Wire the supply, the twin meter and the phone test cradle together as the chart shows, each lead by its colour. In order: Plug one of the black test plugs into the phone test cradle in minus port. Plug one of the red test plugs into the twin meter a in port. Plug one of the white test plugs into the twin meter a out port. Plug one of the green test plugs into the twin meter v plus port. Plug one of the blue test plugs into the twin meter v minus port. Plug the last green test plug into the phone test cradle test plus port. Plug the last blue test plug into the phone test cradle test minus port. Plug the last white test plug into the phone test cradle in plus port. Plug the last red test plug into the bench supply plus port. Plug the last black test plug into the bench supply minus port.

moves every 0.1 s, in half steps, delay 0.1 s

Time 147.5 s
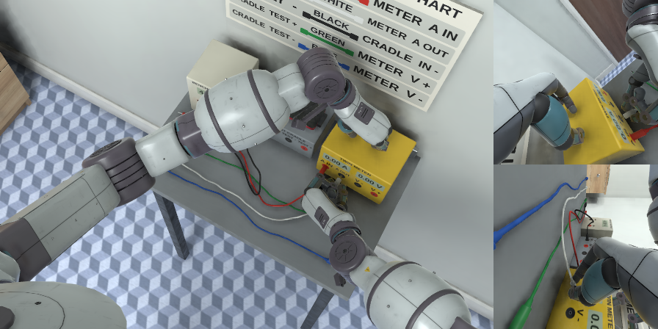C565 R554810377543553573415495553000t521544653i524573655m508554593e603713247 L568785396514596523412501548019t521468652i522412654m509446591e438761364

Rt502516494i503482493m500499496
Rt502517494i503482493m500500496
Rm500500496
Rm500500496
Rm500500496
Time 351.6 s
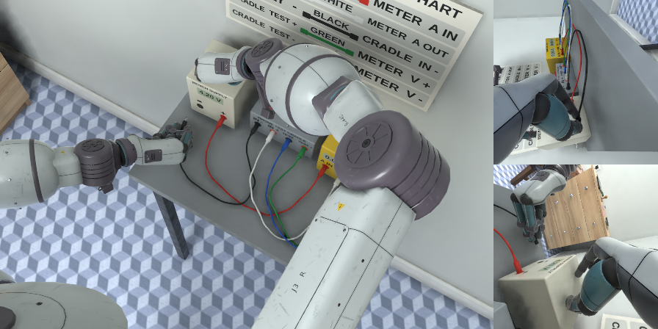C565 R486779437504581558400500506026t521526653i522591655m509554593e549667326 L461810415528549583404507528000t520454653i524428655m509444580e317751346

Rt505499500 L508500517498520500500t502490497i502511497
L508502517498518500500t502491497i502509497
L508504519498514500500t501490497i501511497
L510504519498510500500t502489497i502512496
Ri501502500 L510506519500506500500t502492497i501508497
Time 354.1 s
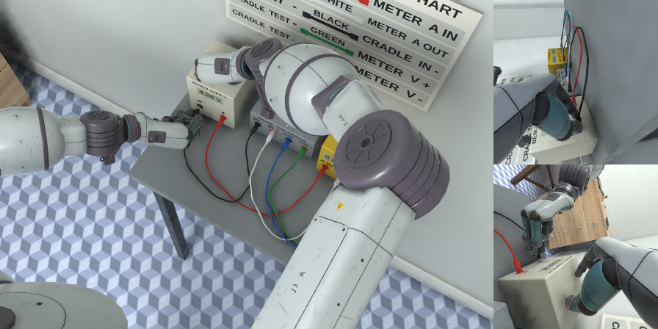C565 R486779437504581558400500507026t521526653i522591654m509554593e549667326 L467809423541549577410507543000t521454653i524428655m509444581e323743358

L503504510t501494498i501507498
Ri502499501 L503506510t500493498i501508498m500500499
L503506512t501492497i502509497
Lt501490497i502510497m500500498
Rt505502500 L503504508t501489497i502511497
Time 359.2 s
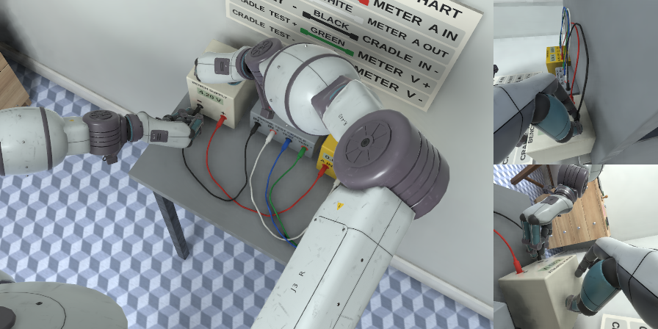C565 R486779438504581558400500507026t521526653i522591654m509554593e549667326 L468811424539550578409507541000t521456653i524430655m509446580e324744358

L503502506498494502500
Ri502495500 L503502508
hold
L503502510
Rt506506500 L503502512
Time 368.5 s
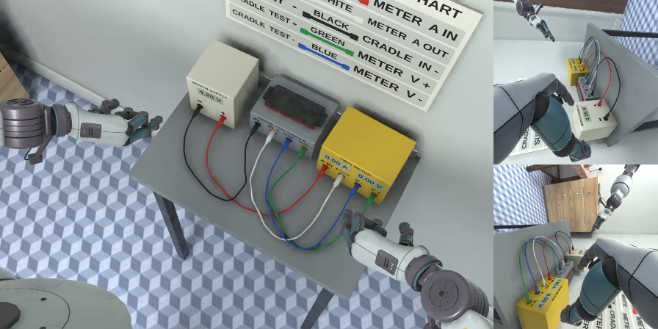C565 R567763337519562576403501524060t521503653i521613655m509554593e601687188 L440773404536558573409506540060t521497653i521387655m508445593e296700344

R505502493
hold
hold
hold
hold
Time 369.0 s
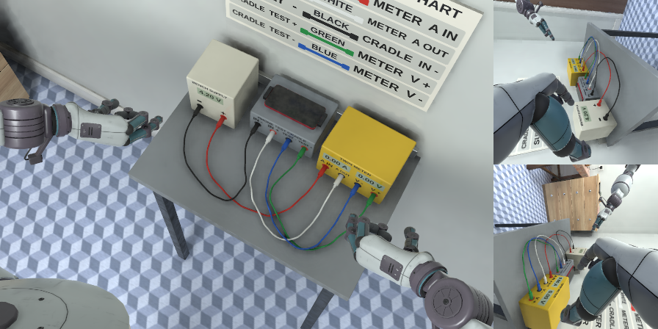C565 R568764337520562576403501524060t521503653i521613655m509554593e601688187 L439773404536558573409506540061t521497653i521387655m508445593e296700344

L500498496
L500496496
hold
hold
R500500500
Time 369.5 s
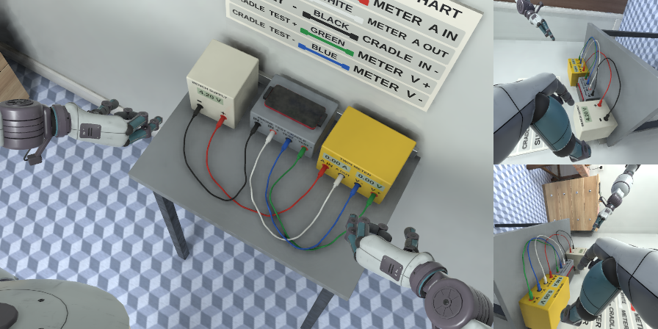C565 R568764336520562576403501524060t521503653i521613655m509554593e601688187 L439773404536558573409506540061t521497653i521387655m508445593e296700344

hold
hold
hold
hold
hold
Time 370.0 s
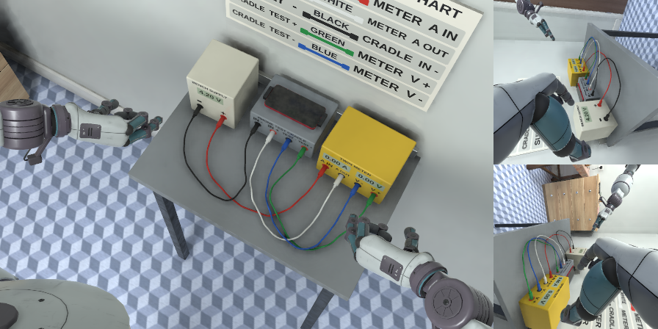C565 R568764336520562576403501524060t521503653i521613655m509554593e601688187 L439773404536558573409506540061t521497653i521387655m508445593e296700344

hold
hold
hold
hold
hold
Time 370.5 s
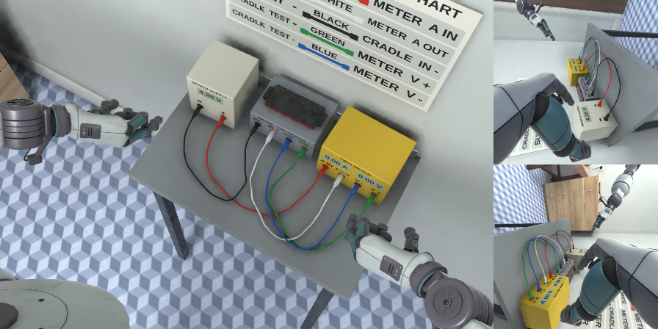C565 R568764336520562576403501524060t521503653i521613655m509554593e601688187 L439773404536558573409506540061t521497653i521387655m508445593e296700344

done
